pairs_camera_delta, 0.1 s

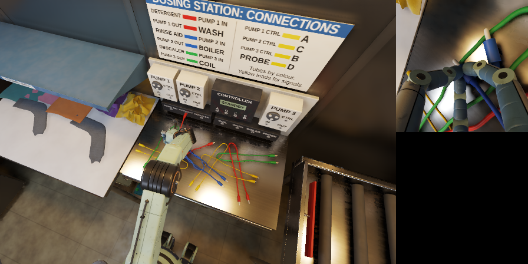R -195 29 1117, -57 2 82, 67 58 46, 4, tips 0 -7 144, 11 3 146, -11 3 145. Base. Camera 1909, -2 -48 -88

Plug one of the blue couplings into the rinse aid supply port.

position x=+1 y=+2 z=-3 rotation rx=+0.1 ry=-1.8 rz=+0.5 grip=+23 thumb thumb_x=+0 thumb_y=-15 thumb_z=+3 index index_x=+9 index_y=+8 index_z=+1 middle middle_x=-9 middle_y=+9 middle_z=+1 | base forward=+0 left=+0 turn_left=+0.0
